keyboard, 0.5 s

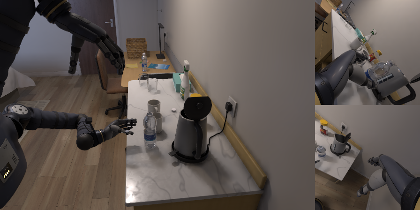R -153 175 508, 0 100 0, 99 0 11, 96, tips 15 -12 123, 21 106 124, 4 106 125, -13 107 122, -28 104 102. L -121 574 834, 100 0 -4, -4 0 -100, 89, tips 15 6 125, 21 -96 127, 4 -100 125, -12 -101 122, -28 -100 105. Camera 697, 0 48 88, 100 0 0

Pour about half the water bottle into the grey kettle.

L> d68 f9 q3 x6 thumb 0 -4 0 index 0 1 0 middle 0 5 0 ring 0 6 0 little 1 5 2
